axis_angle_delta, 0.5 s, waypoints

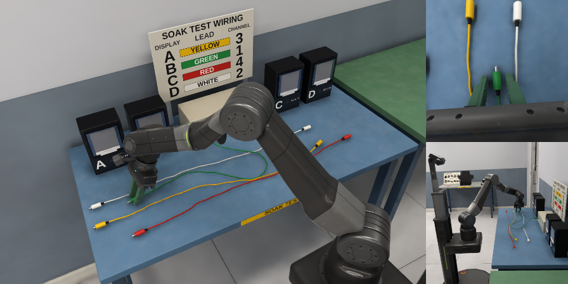R 563 445 15, -3 43 -90, 100 6 0, 30. Base. Camera -248 545 881, 69 -33 -65, -47 -88 -5

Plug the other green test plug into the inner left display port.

position: 0.0 0.0 0.4; gripper: 0.0
base: 0.0 0.0 0.0
